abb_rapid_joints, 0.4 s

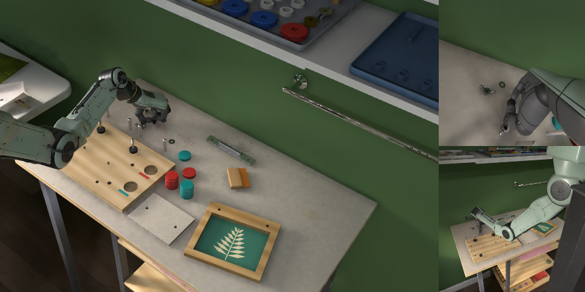R joints -33 33 61 -31 -69 54, 712 301 11, 3 -1 -100, 96 -28 3, 5, tips 23 38 128, 24 71 131, 8 54 76, -13 52 67. Torso joints 780. Base. Camera 19 -813 1148, 48 54 -69, 77 -63 5
MoveAbsJ [-32.6,32.7,60.7,-30.6,-68.7,53.7], vmax, fine, tool0;
g_MoveTo 5.1;
Set_thumb [22.6,38.1,127.9];
Set_index [24.1,70.7,130.6];
Set_middle [8.3,53.9,75.8];
Set_ring [-13.4,52.1,67.5];
Set_torso [780.0];
Set_base [0.0,0.0,0.0];

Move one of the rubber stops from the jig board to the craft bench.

MoveAbsJ [-32.6,32.7,60.9,-30.6,-68.8,53.6], vmax, fine, tool0;
g_MoveTo 6.8;
Set_thumb [22.6,36.9,128.0];
Set_index [24.1,71.8,130.7];
Set_middle [8.3,53.9,75.7];
Set_ring [-13.4,52.2,67.5];
Set_base [0.1,0.0,0.0];
